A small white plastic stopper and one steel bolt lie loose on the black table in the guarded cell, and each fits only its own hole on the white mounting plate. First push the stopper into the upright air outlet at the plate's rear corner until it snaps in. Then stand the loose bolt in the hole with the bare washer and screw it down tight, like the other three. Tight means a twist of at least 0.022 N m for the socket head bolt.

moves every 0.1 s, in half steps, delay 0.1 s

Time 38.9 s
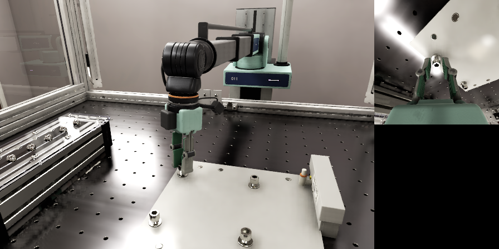C523 R497578386495599491581499441027e508523414

R500500500508346513500
R500500500506346513500
R500500500506346513500
R500500500506346513500
R500500500509346515500
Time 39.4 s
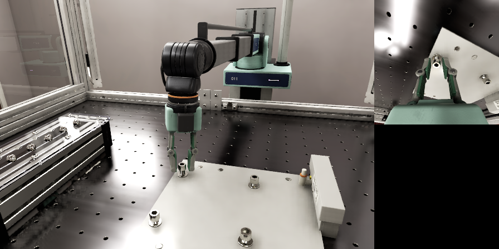C523 R497578386495599491593508537027e508523415

R500500500509346515500
R500500500509344515500
R500500500506344513500
R500500500506346513500
R500500500506346513500
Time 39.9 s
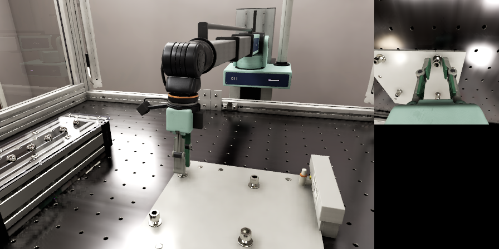C523 R497578386495599491495509600027e508523415

R500500500509346515500
R500500500508352513500
R500500500506384511500
R500500500503424506487
R500500500501462504500
